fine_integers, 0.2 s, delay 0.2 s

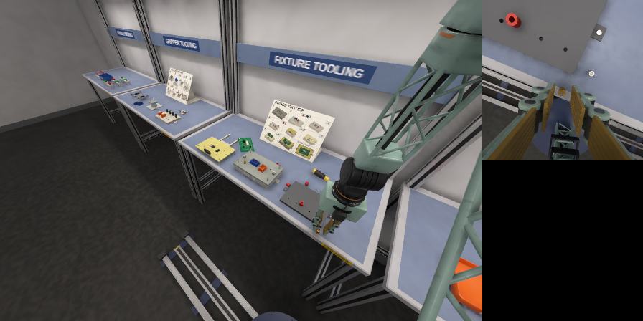R 478 73 916, 0 0 -100, 0 -100 0, 28. Camera 54 246 1590, 66 32 -68, 44 -90 0
47826,7273,91559,31408,56,-24,2846

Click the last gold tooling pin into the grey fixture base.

47753,7133,89683,31417,55,5,2845
